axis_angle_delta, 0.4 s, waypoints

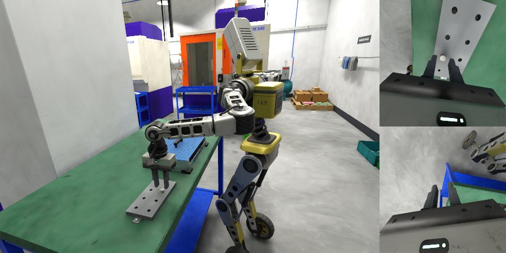R 300 -385 147, 0 0 -100, -68 73 0, 24. L 105 640 52, 0 0 -100, 95 32 0, 30. Base. Camera -376 1051 478, 60 -74 -32, -79 -61 -5

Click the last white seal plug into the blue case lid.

right position: 0.0 0.0 0.0; rotation: -0.34 0.43 -0.84 0.6
left position: 0.0 0.0 -2.0; rotation: -0.21 -0.44 -0.87 0.3
base: 0.0 0.0 0.0
